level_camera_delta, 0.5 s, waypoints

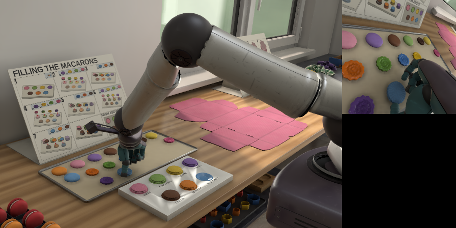R -94 585 1080, 0 100 0, 0 0 100, 31, tips 16 15 108, 16 79 108, 6 43 74, -10 40 66, -22 39 59. Camera 599, 2 34 94, 100 -7 0

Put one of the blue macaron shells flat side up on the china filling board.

R499510499500500500501t500500500i500500500m500500500r500500499l500500500
